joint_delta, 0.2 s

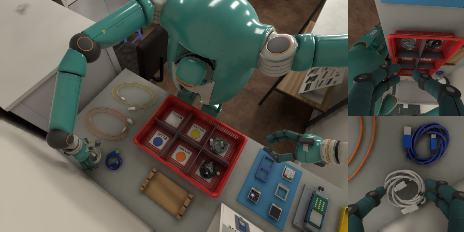R joints 96 34 -111 47 120 -66 -30, 607 -197 860, 1 0 -100, 56 83 1, 70, tips 0 -45 145, 12 41 147, -12 42 146. L joints 80 129 -90 123 -33 70 -7, 231 368 1041, 1 -64 -77, 100 1 1, 19, tips 0 19 145, 12 -18 146, -12 -18 146. Torso joints 487. Base. Camera 558 209 1620, -37 -26 -89, -56 83 -1

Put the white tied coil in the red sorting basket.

R549528490540517476511485t500509499i500493499m500492499 L500500501500500500500499t500500500i500500500m500500500 B500500500
